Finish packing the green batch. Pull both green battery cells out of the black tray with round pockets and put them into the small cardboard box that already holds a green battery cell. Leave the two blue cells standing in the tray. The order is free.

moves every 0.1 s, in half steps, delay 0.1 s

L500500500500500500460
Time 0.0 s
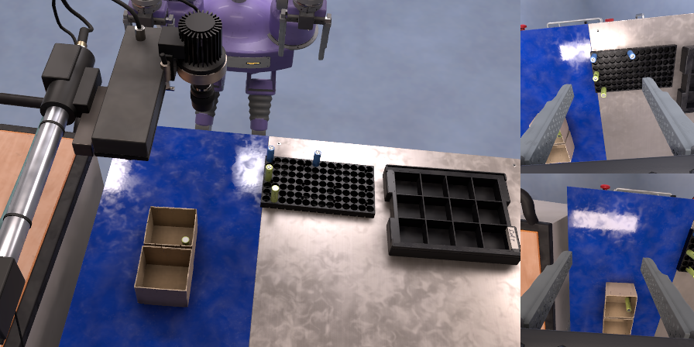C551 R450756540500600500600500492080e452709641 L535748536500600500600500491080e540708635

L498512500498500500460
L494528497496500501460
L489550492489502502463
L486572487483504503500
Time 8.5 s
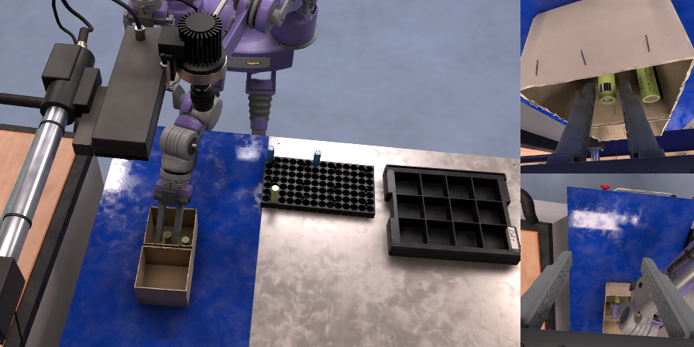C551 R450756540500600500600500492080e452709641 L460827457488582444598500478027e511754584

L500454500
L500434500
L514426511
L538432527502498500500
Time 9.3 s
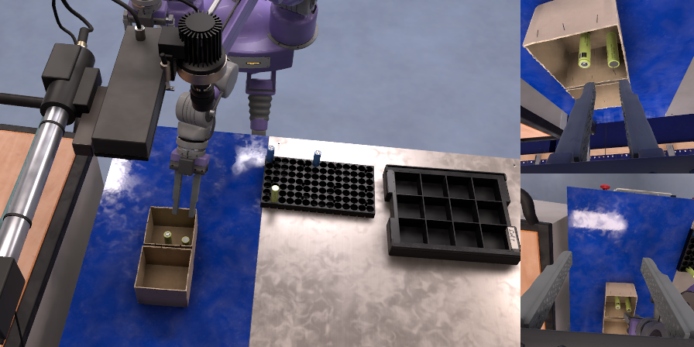C551 R450756540500600500600500492080e452709641 L475806467490583445598500482027e522731598

L590502563504492499500
L589502561504492499500
L587502559506492499500
L585504558506492499500
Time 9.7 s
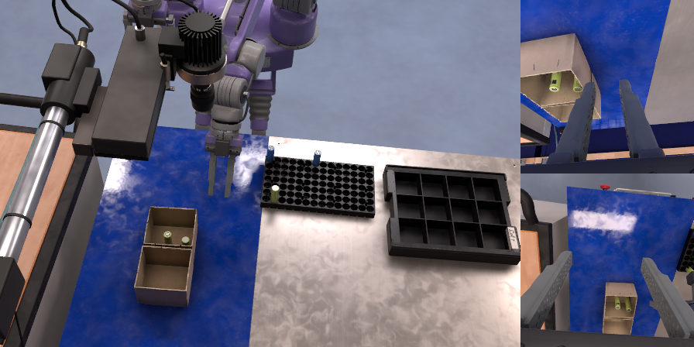C551 R450756540500600500600500492080e452709641 L495807481493584447599500488027e530720610

L587504561504492499500
L589502561504492499500
L583506556504494499500
L573514548504496499500
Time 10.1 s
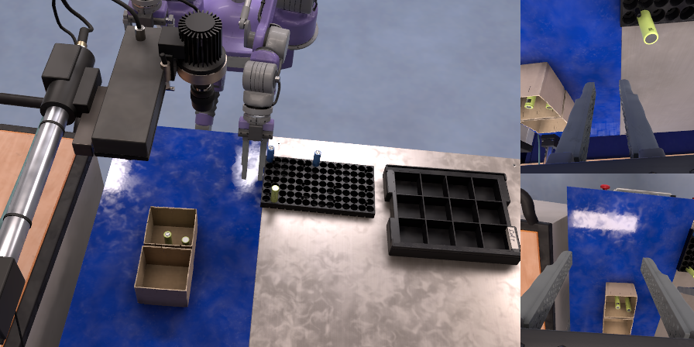C551 R450756540500600500600500492080e452709641 L514807494497586449600500494027e536713621

L552518536502496498500
L531522520
L515520507
L504510501
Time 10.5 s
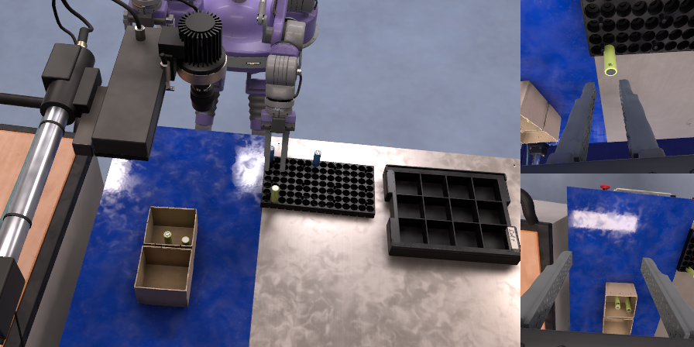C551 R450756540500600500600500492080e452709641 L524811501498587450600500496027e538712624

hold
hold
hold
L501514492500500500511
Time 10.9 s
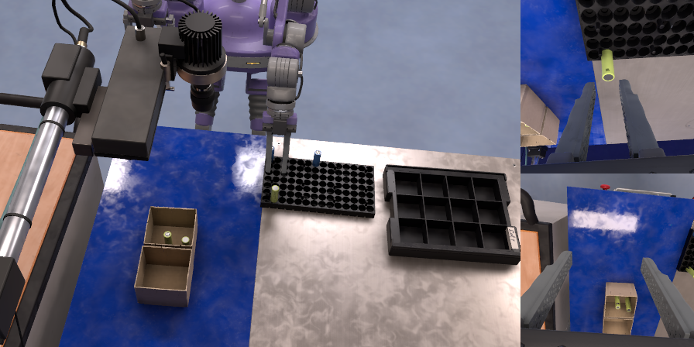C551 R450756540500600500600500492080e452709641 L525812501498587450600499496027e538712624

L501530482
L500542476
L500544476
L500540480
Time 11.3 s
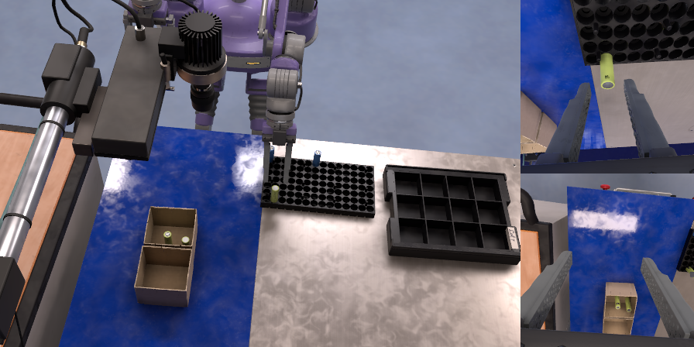C551 R450756540500600500600500492080e452709641 L525820496498587450600499496038e537716616

L499532482
L499524486
L500516490
L501508494
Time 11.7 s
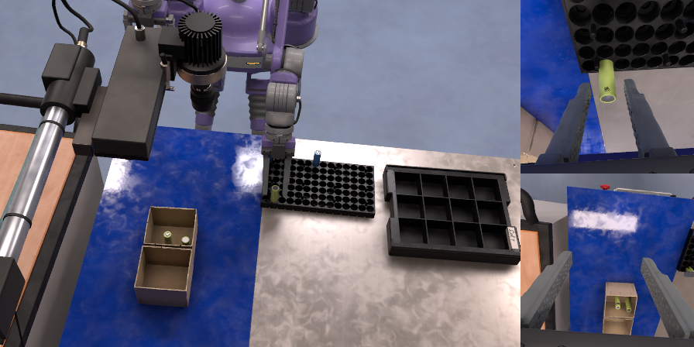C551 R450756540500600500600500492080e452709641 L525826493498587450600499496038e536719611

L500502498
hold
hold
L500500500500500500470
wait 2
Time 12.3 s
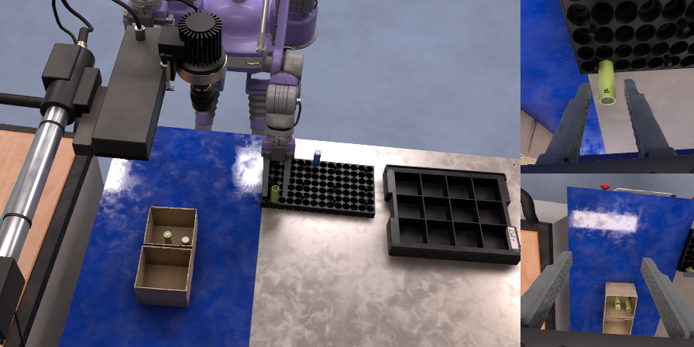C551 R450756540500600500600500492080e452709641 L525826493498587450600499496034e536719610

hold
hold
hold
L500492500
L500478498
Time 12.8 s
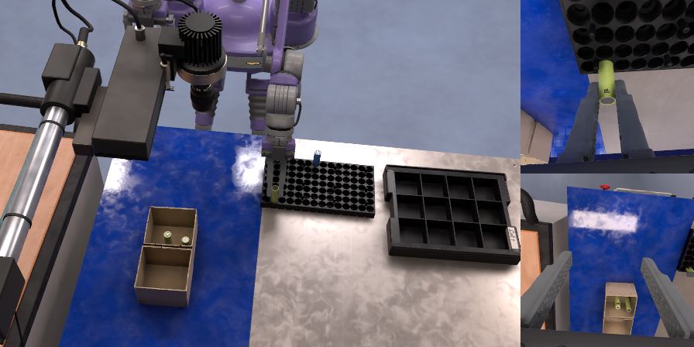C551 R450756540500600500600500492080e452709641 L525826493498587450600499496017e536719611

L500458498
L500442500
L496428499
L489414494
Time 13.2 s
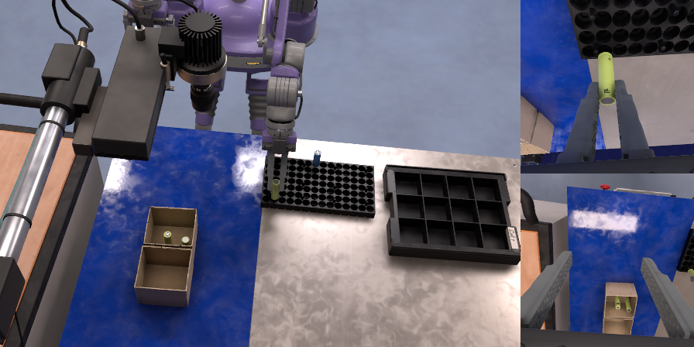C551 R450756540500600500600500492080e452709641 L525816492498587451600499496017e537715616

L470420484
L440444473
L417468463
L408486459
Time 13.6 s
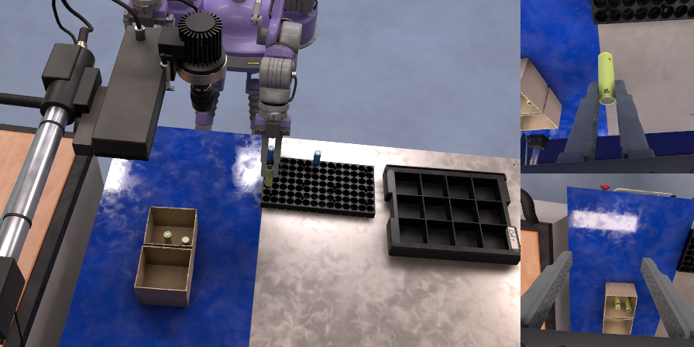C551 R450756540500600500600500492080e452709641 L515801488499587451600499496017e534716616

L408496459
L408500457
L409502455
L408500457
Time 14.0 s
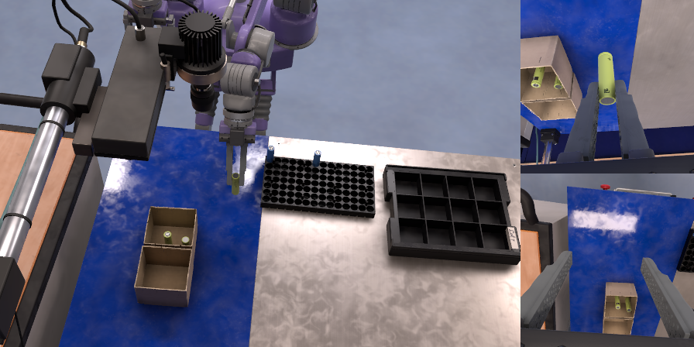C551 R450756540500600500600500492080e452709641 L495800479499587451600499496017e527724605

L408500457
L408504457
L414506460
L427504466
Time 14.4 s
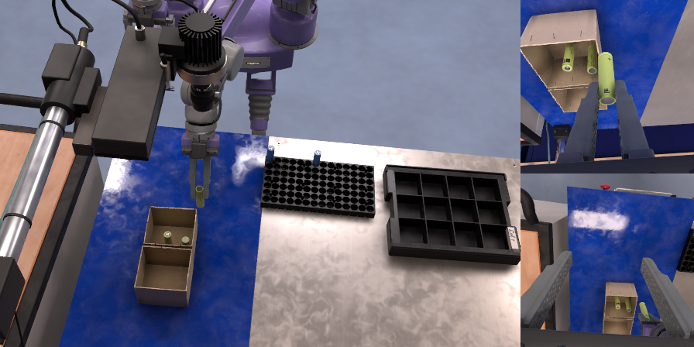C551 R450756540500600500600500492080e452709641 L474800469499587451600499496017e516738594

L446504474
L462508483
L477510490
hold
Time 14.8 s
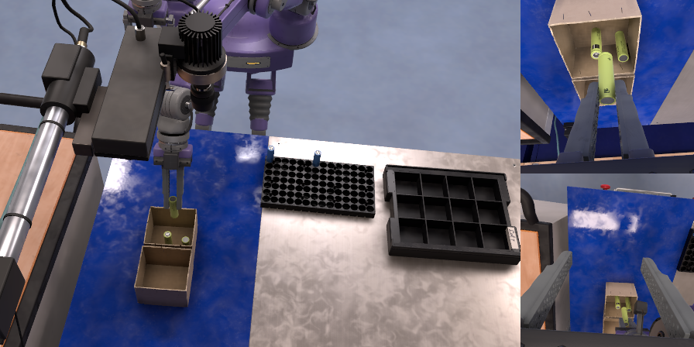C551 R450756540500600500600500492080e452709641 L463802464499587450600499496017e510748588

hold
hold
hold
L502518500
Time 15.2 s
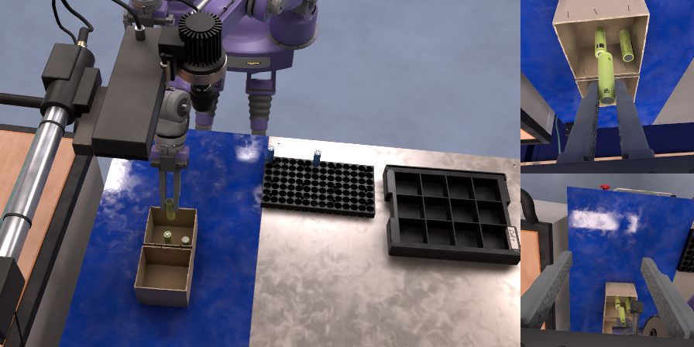C551 R450756540500600500600500492080e452709641 L463802464498587450600499496017e510748588

L504538501
L504554501
L502564500
L500562500
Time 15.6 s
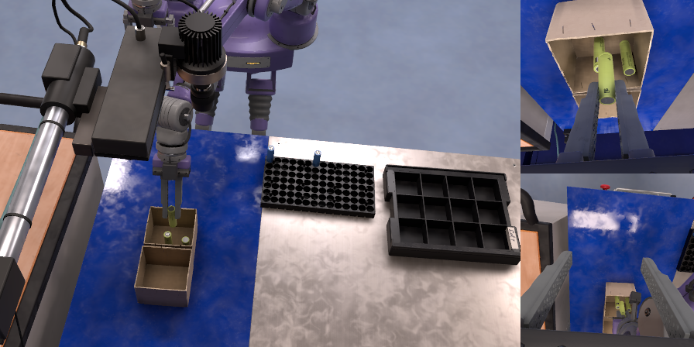C551 R450756540500600500600500492080e452709641 L463814464498587450600499496017e511748588

L500556502
L500546502
L500538500
L500528500
